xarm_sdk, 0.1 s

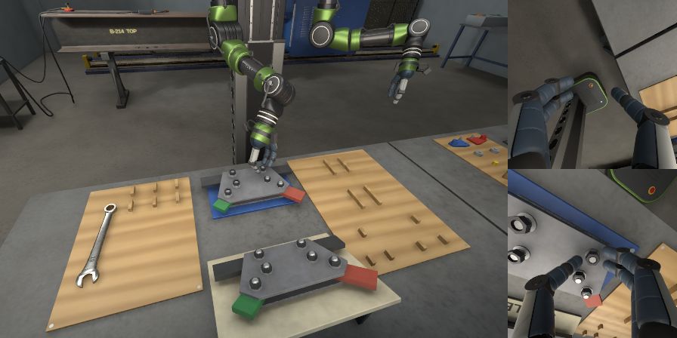R 520 -169 58, 3 4 -100, -57 82 1, 28, tips 0 -23 145, 12 22 147, -12 22 146. L 349 452 164, -1 0 -100, 83 -56 0, 55, tips 0 37 146, 12 -35 146, -12 -36 146. Base. Camera 1085 -387 537, -73 25 -63, 29 96 4
right.set_servo_cartesian([519.7, -168.8, 58.3, 179.3, 2.7, -145.6])
right.set_gripper_position(191)
right.move_thumb(0.0, -23.0, 145.3)
right.move_index(11.5, 22.5, 146.5)
right.move_middle(-11.5, 22.4, 146.4)
left.set_servo_cartesian([349.0, 452.5, 163.9, -179.8, 0.3, 55.6])
left.set_gripper_position(371)
left.move_thumb(0.0, 36.6, 145.7)
left.move_index(11.5, -35.0, 146.2)
left.move_middle(-11.5, -36.2, 146.4)
base.move(0.0, 0.0, 0.0)

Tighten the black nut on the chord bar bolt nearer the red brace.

right.set_servo_cartesian([520.9, -169.4, 56.7, 180.8, 2.5, -128.0])
right.set_gripper_position(190)
right.move_thumb(0.0, -23.0, 145.2)
right.move_index(11.5, 22.0, 145.9)
right.move_middle(-11.5, 21.6, 146.6)
left.set_servo_cartesian([349.1, 452.3, 164.0, -179.8, 0.2, 55.6])
left.set_gripper_position(374)
left.move_index(11.5, -35.3, 146.2)
left.move_middle(-11.5, -36.3, 146.4)
base.move(0.2, 0.1, 0.0)
